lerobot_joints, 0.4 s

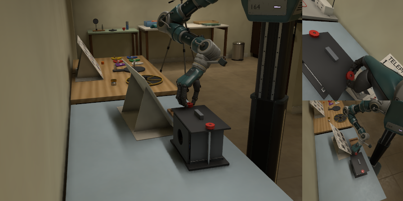R joints -13 61 -53 137 -18 -79 96, 262 -195 167, 1 1 -100, 94 -35 1, 22, tips 15 27 124, 24 65 126, 7 63 124, -10 43 56, -22 42 51. Torso joints 902. Base. Camera 1208 411 575, -72 -61 -33, -64 77 -2
{"j1.pos": -12.7, "j2.pos": 60.8, "j3.pos": -53.0, "j4.pos": 137.3, "j5.pos": -18.1, "j6.pos": -79.3, "j7.pos": 95.7, "grip.pos": 23, "thumb_x.pos": 15.3, "thumb_y.pos": 27.1, "thumb_z.pos": 124.2, "index_x.pos": 23.8, "index_y.pos": 64.7, "index_z.pos": 125.7, "middle_x.pos": 6.6, "middle_y.pos": 62.9, "middle_z.pos": 124.3, "ring_x.pos": -10.2, "ring_y.pos": 42.8, "ring_z.pos": 55.6, "little_x.pos": -22.2, "little_y.pos": 41.7, "little_z.pos": 51.0, "t1.pos": 901.8, "forward.pos": 0.0, "left.pos": 0.0, "turn_left.pos": 0.0}

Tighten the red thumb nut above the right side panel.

{"j1.pos": -13.5, "j2.pos": 52.4, "j3.pos": -50.4, "j4.pos": 136.3, "j5.pos": -18.8, "j6.pos": -92.4, "j7.pos": 100.8, "grip.pos": 7, "thumb_x.pos": 17.1, "thumb_y.pos": 42.3, "thumb_z.pos": 120.1, "index_x.pos": 22.8, "index_y.pos": 55.9, "index_z.pos": 122.7, "middle_x.pos": 5.6, "middle_y.pos": 58.0, "middle_z.pos": 123.3, "ring_x.pos": -10.5, "ring_y.pos": 42.2, "ring_z.pos": 56.1, "little_x.pos": -21.8, "little_y.pos": 41.8, "little_z.pos": 51.2, "t1.pos": 901.8, "forward.pos": 0.1, "left.pos": 0.1, "turn_left.pos": 0.0}
